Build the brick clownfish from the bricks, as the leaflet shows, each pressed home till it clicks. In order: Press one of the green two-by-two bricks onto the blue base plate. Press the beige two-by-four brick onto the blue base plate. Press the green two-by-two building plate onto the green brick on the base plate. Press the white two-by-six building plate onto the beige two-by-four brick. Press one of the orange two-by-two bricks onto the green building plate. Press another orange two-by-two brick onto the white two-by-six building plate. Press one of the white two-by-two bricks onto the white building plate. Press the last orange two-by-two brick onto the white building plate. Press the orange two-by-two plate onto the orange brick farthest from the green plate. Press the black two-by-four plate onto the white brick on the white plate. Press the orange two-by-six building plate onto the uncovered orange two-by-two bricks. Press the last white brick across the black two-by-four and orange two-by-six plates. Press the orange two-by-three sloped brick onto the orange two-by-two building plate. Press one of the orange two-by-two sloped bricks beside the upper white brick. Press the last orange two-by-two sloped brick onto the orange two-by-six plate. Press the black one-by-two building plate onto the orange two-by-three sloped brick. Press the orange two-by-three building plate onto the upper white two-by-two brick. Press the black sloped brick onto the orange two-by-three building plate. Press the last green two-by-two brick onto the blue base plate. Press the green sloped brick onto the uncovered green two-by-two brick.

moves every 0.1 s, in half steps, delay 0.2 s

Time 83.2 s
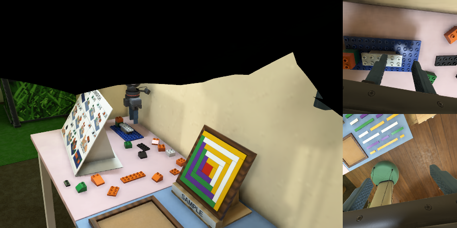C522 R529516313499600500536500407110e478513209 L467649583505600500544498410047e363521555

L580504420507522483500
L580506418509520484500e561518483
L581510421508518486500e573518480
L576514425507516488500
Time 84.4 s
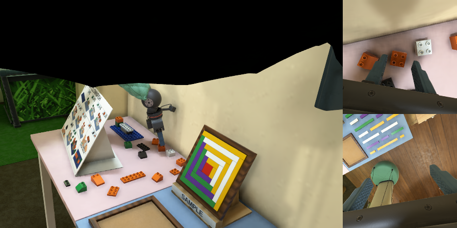C522 R529516312499600500536500407110e478513209 L502657549526596505517501401047e385528548

hold
hold
L498498499
hold
L497498501
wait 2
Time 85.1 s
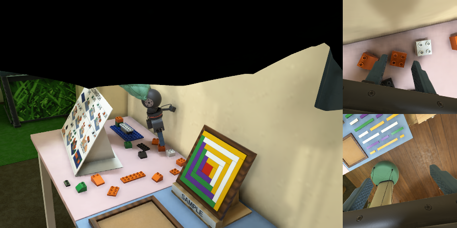C522 R529516312499600500536500407110e478513209 L502657549526596505517501401047e385529548

L496508500
L495520502
L496528500e528520485
L496526499
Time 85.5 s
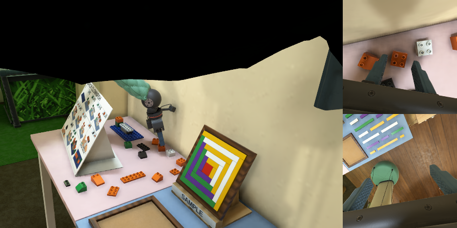C522 R529516312499600500536500407110e478513209 L502658550526596505517501401047e385529548

L496520499
L496514500
hold
hold
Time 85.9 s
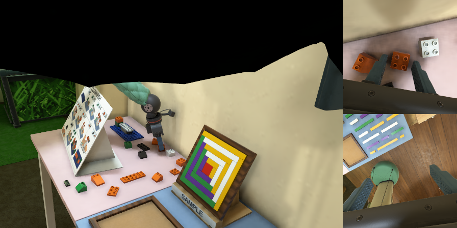C522 R529516313499600500536500407110e478513209 L502663550526596505517501401047e387531547

hold
L496498499500500500460
L498498499500500500460
L498498499500500500460
hold
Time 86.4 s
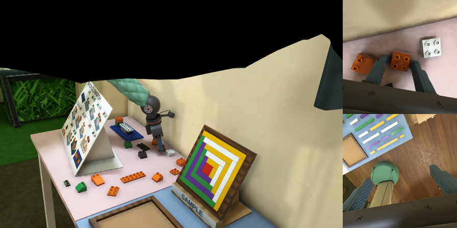C522 R529516312499600500536500407110e478513209 L501665550526596505517501401047e388532547

hold
hold
L498496499500500500469
hold
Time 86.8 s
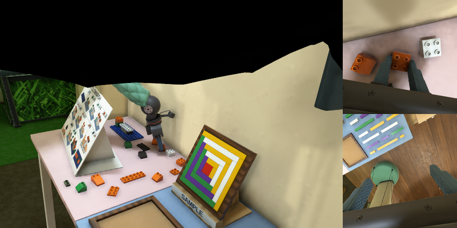C522 R529516313499600500536500407110e478513209 L502665550526596505517501401031e388532547

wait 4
L496484500500498500500
L491472505500496500500
L479462520499486502500
L462462534496472505500
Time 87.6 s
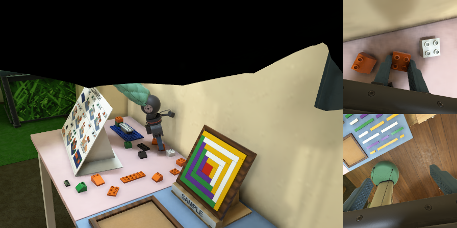C522 R529516313499600500536500407110e478513209 L501663550526597506518501402030e387532547

L449464546493456506500
L442470554493444508500e477484510
L442476552493436508500e486486507
L446480547494434509500e490490504
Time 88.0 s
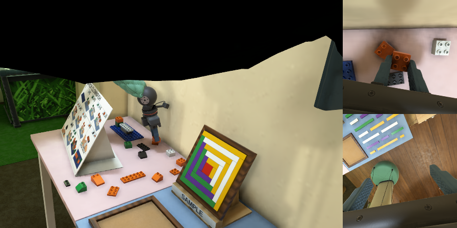C522 R528516312499600500536500407110e478513209 L494656557521597508540499409030e381527550

L448482544497432507500e492496503
L451484543497434507500e493498501
L451486541500432506500e497500501
L452488539500434506500e500502500
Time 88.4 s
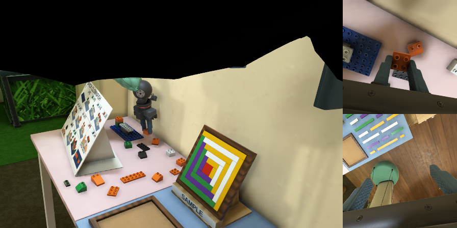C522 R529516313499600500536500407110e478513209 L483652567511599512578499438030e374524552

L451488541502432505500e500502500
L451490543505432504500e498502499
L451492543507434503500e498504499
L447490546507434503500e500502500
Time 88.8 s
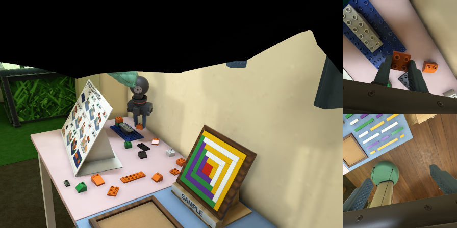C522 R529516313499600500536500407110e478513209 L474650576500599515598502481030e370522554

L444488549509434504500
L441490550510434502500
L442494548511444500500
L444500549511452500500
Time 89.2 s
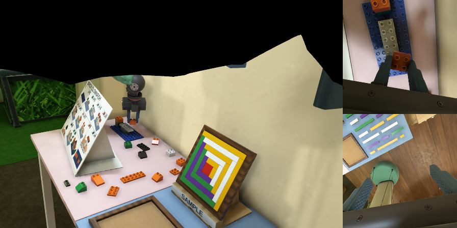C522 R528516313499600500536500407110e478513209 L463649586490598518596504528030e367521554

L454510540508466501500
L467518528506476500500e519514495
L481520514
L492516503
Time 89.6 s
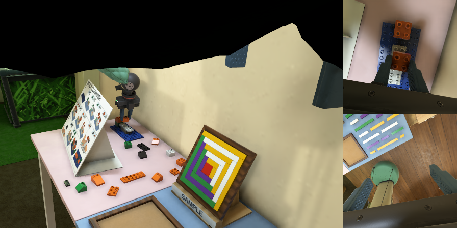C522 R528516313499600500536500407110e478513209 L453651595484597520583502556030e362522555

L497508497500498500500
L499500497
hold
hold
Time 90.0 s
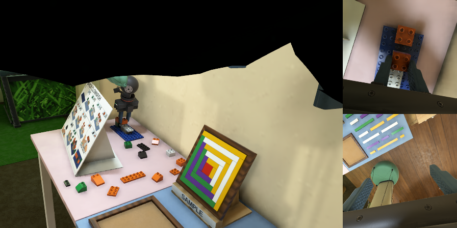C522 R529516313499600500536500407110e478513209 L452654596483596520581501559030e363523555

hold
hold
hold
L499494497
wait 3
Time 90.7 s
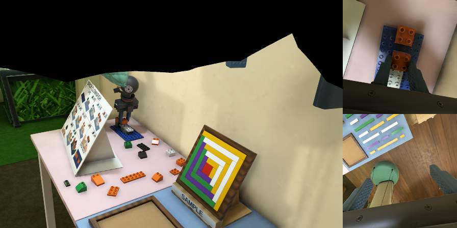C522 R529516313499600500536500407110e478513209 L452654596483596520581501559030e364523555

L497500497
L497504497
L497506497
L498504499
L498502499
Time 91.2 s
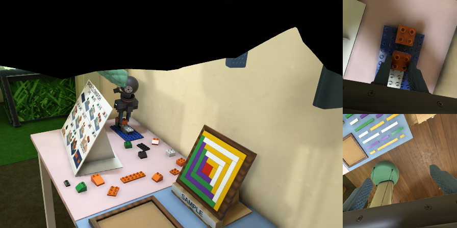C522 R528516313499600500536500407110e478513209 L452655596483596520581501559030e364523554

hold
L499500497
hold
hold
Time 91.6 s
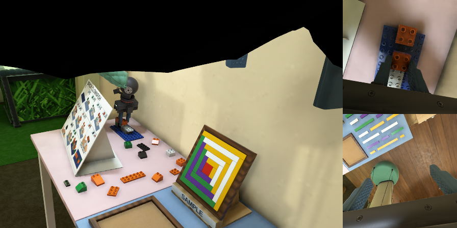C522 R528516313499600500536500407110e478513209 L452656596483596521580501559030e364524554

L499496497
L499494497
L499492497
L499492497500502500500
L499498497
L499502497
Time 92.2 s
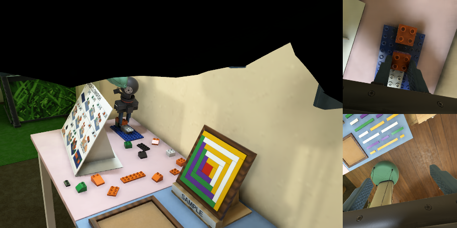C522 R529516313499600500536500407110e478513209 L452655596483596520581501559030e364524554

hold
hold
hold
L499500497
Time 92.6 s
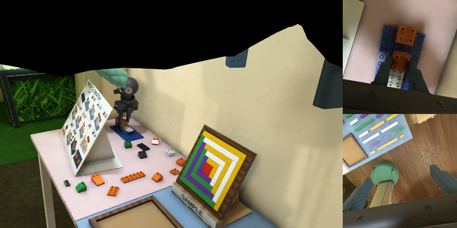C522 R528516313499600500536500407110e478513209 L452656596483596521581502559030e364524554

L499502497
L499506497
L499510497
L497514497
L497514497
hold
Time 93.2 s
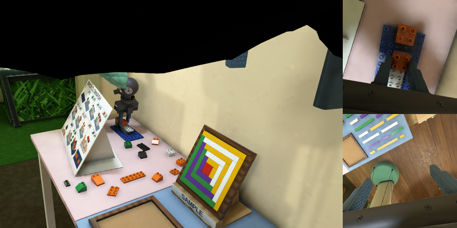C522 R528516312499600500536500407110e478513209 L452656596483596521581501559030e365524554

hold
L499506497
L500502496
hold
L499500497
hold
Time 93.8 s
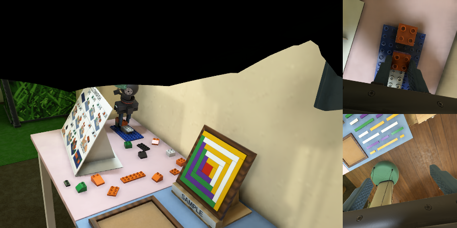C522 R529516313499600500536500407110e478513210 L452657596483596521581501559030e365525554

hold
L499496497
hold
hold
hold
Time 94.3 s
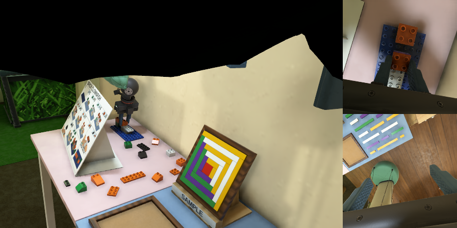C522 R529516313499600500536500407110e478513209 L452657595483596521581501559030e365525554

L496496499500500500514
hold
hold
hold
hold
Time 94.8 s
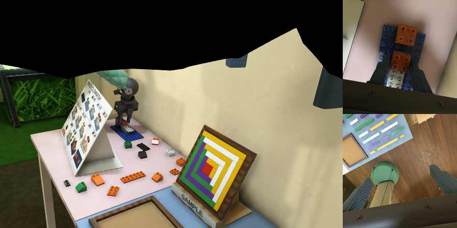C522 R528516313499600500536500407110e478513209 L452657596483596521581502559044e364524554

L499488497
L501474498500500500503
L508464490500504500500
L522460479499510497500
L545466453497522497500
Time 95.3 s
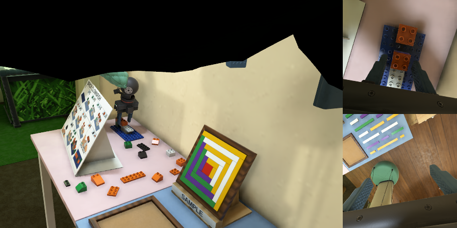C522 R529516313499600500536500407110e478513209 L452655595483596521581502559047e363524554

L565478434496536499500e542498493
L580488418496552499500e551502490
L580492420497562497500e551504490
L574496424500566496500
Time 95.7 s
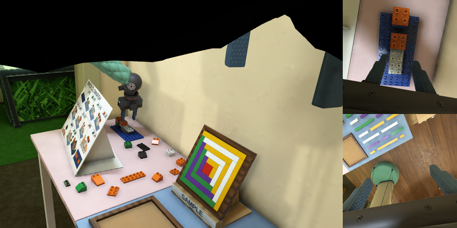C522 R528515313499600500536500407110e478513209 L461649587488597521589501545047e365521555

L573496426502568494500
L570496427504568495500
L572496428506568496500e555508486
L578498424508570497500e565504483
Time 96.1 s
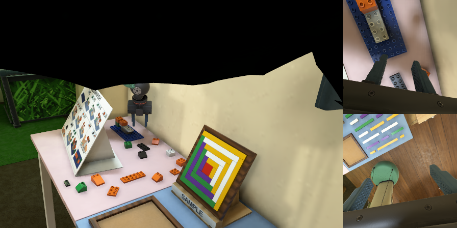C522 R529516313499600500536500407110e478513209 L477648571500597524600499501047e371521554

L581500423510568497500e571508479
L580502420510560497500e570516476
L580502420512552496500e576518472
L577502421510538497500e577520469
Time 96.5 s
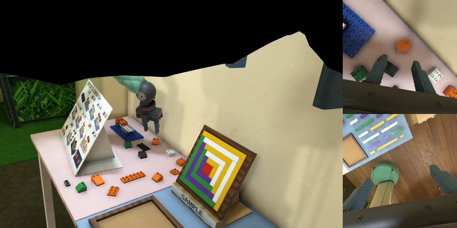C522 R528516313499600500536500407110e478513209 L492648556514596525589499454047e381521551

L576500418505524498500e586520463
L575500420503510499500e588520458
L579504415e596526450
L582506414e596530444
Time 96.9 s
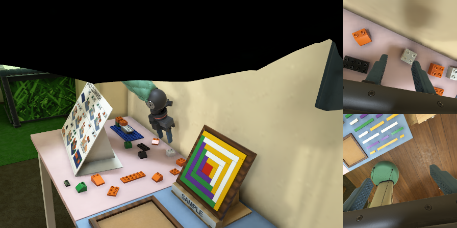C522 R529516312499600500536500407110e478513209 L509649540523594526572501431047e394524546

L584508415e594532439
L577512421e593534436
L562522432e581536438
L541524452
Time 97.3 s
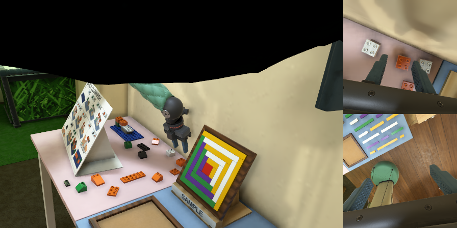C522 R529516312499600500536500407110e478513209 L526651522523594526571502429047e411528537

L522520472
L508512490
hold
hold
